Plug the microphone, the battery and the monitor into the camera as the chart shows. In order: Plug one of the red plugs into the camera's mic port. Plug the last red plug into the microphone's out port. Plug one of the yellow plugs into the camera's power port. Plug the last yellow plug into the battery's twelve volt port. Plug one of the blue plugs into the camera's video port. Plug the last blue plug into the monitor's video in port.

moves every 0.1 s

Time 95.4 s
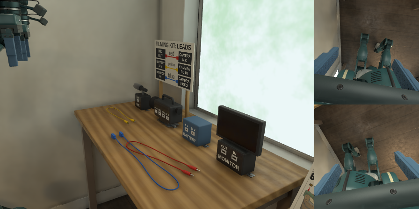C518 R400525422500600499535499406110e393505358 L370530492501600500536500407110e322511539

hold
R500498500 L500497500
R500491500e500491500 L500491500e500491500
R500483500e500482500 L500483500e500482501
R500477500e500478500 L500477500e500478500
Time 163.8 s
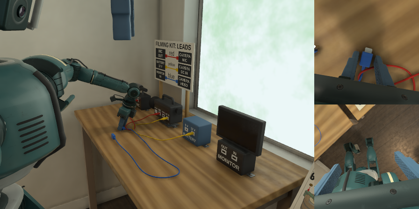C518 R489504337499600499503499400110e461484278 L456624535467594511532501595032e407544505

hold
hold
hold
hold
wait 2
L500496500500504500500
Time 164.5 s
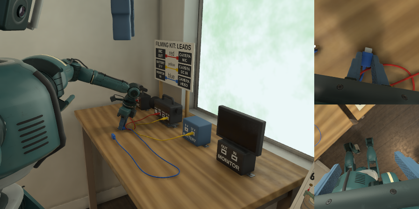C518 R489504337499600499503499400110e461484278 L456624535467594511533501594020e407544505

L500491501500508500500
L500486502500512500500
L501483502500515500500
L502482502500517500500
L503483503500518501500
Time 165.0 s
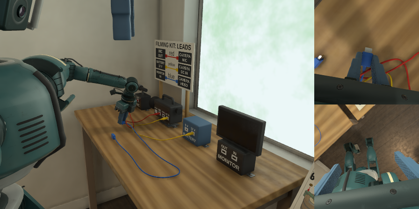C518 R489504337499600499503499400110e461484278 L457615536471594519557501582020e402544505

L505484504500518501500
L506486504500517500500
L506489504500515500500
L506491504500513500500
L505494503500509500500e498503499
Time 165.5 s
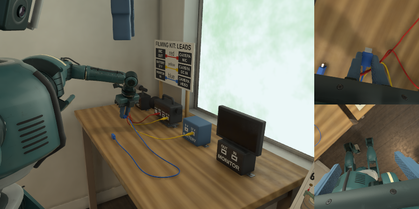C518 R489504337499600499503499400110e461484278 L461609538478594527578501562020e400543504

L504497502500506500500
L502498502500504500500
L501499501
hold
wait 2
L503499502500504500500
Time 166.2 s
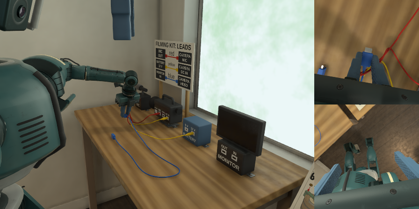C518 R489504337499600499503499400110e461484278 L461608538479594528581501558020e400544504

L506498503500509500500
L509498505500513500500
L511498506500517500500
L513497506500519500500
L513497506500519500500
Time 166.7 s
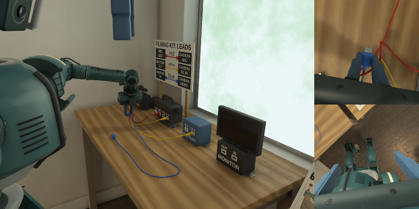C518 R489504337499600499503499400110e461484278 L467607540487594533594501535020e400544504

L513497507500518500500
L513497507500519499500
L513497506500519499500
L513497505500518500500
L514497505500519500500
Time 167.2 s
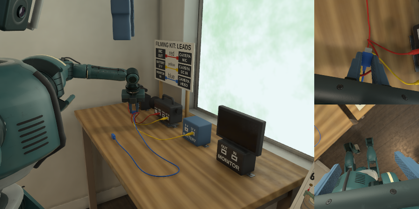C518 R489504337499600499503499400110e461484278 L474605543500594535600501499020e401543504

L513497506500519500500
L512497506500519500500
L512498506500519500500e502504499
L513498506500519500500
L513497506501518500500
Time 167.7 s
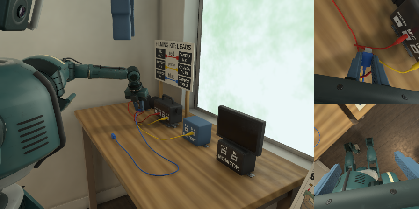C518 R489504337499600499503499400110e461484278 L481604546512594533593501463020e403544505

L513497505501518500500
L513496504500519500500
L513497504500519500500
L512497505500519500500
L512497505500519500500
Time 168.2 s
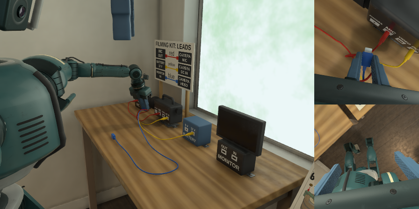C518 R489504337499600499503499400110e461484278 L488602548523594527574501432020e406543505

L512497505500518500500
L511497504500517500500
L510498503500515500500
L507499503500511500500
L504499502500507500500
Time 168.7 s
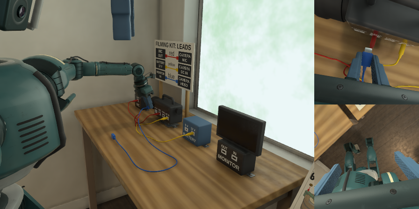C518 R489504337499600499503499400110e461484278 L493601550530594518551501414020e411543506

L502499501500504500500
hold
L501500500
hold
hold
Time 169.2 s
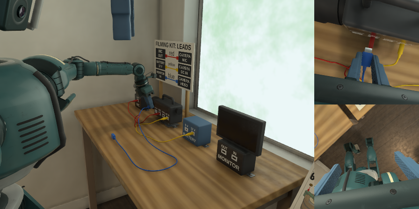C518 R489504337499600499503499400110e461484278 L494601550530594517547501412020e412543506

hold
L506504493500501500500
L513509485
L519515479500500501500
L520519479
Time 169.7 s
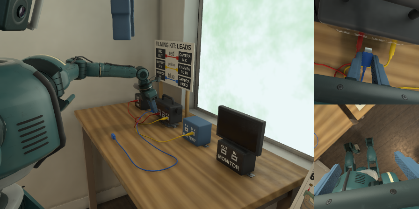C518 R489504337499600499503499400110e461484278 L500606543529594517547502412020e415542506

L516519488
L510516498500501500500
L508509504
L508503506500500500500
L509500505
